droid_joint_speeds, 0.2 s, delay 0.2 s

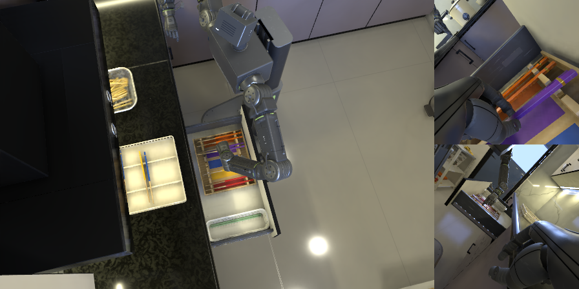R joints 30 116 -87 113 -6 57 39, 203 -391 218, 9 33 -94, 25 91 34, 1, tips 19 27 105, 18 52 106, 4 29 64, -7 28 54, -17 30 50. L joints 40 76 -96 117 110 -33 -95, 225 226 53, -2 -10 -99, 21 97 -11, 0, tips 17 -32 103, 18 -47 105, 5 -29 64, -8 -28 55, -17 -30 49. Torso joints 704. Base. Camera 507 748 1847, -14 -30 -94, -90 44 -1

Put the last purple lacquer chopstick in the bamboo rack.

[0.00, 0.00, 0.00, 0.00, 0.00, 0.00, 0.00, 0.99, 0.000, 0.000, 0.000, 0.000, 0.000, 0.000, 0.000, 0.000, 0.000, 0.000, 0.000, 0.000, 0.000, 0.000, 0.000, -0.02, -0.09, -0.07, -0.16, 0.20, 0.07, -0.24, 1.00, 0.000, 0.000, 0.000, 0.000, 0.000, 0.000, 0.000, 0.000, 0.000, 0.000, 0.000, 0.000, 0.000, 0.000, 0.000, -0.001, 0.000, 0.000, 0.00]
